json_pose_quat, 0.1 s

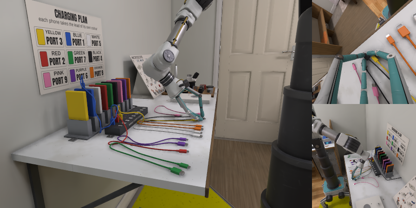R 288 -285 17, -62 -27 -74, 68 29 -67, 13, tips 0 -4 199, 15 8 200, -15 9 199. Base. Camera 214 562 286, 30 -92 -25, -95 -30 -2
{"arm": {"position": [0.288, -0.285, 0.017], "rotation": [0.196, -0.513, -0.780, 0.302], "gripper": 0.013, "thumb": [0.000, -0.004, 0.199], "index": [0.015, 0.008, 0.200], "middle": [-0.015, 0.009, 0.199]}, "base": [0.000, 0.000, 0.000]}

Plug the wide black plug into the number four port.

{"arm": {"position": [0.292, -0.283, 0.017], "thumb": [0.000, -0.004, 0.198], "index": [0.016, 0.008, 0.200], "middle": [-0.015, 0.009, 0.200]}}
